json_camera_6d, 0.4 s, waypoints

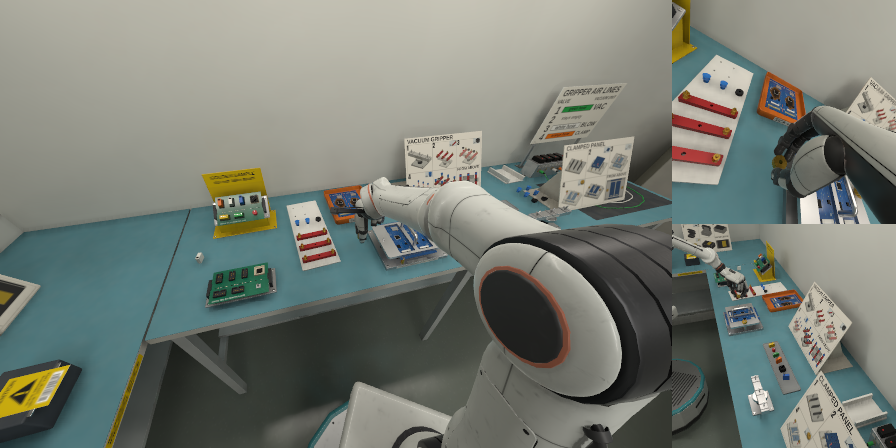R 95 38 819, 1 74 67, 6 -67 74, 20, tips 21 47 176, 34 88 178, 9 88 178, -14 60 80, -31 59 72. Base. Head 18 42. Camera 667, 0 -74 -67
{"arm": {"position": [0.095, 0.038, 0.819], "rotation": [-0.998, -0.033, 0.046, 0.056, -0.670, 0.740], "gripper": 0.020, "thumb": [0.021, 0.047, 0.176], "index": [0.034, 0.088, 0.178], "middle": [0.009, 0.088, 0.178], "ring": [-0.014, 0.060, 0.080], "little": [-0.031, 0.059, 0.072]}, "base": [0.000, 0.000, 0.000], "head": [0.316, 0.735]}

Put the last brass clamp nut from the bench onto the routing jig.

{"arm": {"position": [0.115, 0.024, 0.806], "rotation": [-0.978, 0.138, -0.154, -0.206, -0.656, 0.726], "gripper": 0.006, "thumb": [0.022, 0.060, 0.172], "index": [0.033, 0.081, 0.176], "middle": [0.009, 0.082, 0.175], "ring": [-0.015, 0.061, 0.080], "little": [-0.030, 0.059, 0.073]}, "base": [0.000, 0.000, 0.000], "head": [0.316, 0.735]}
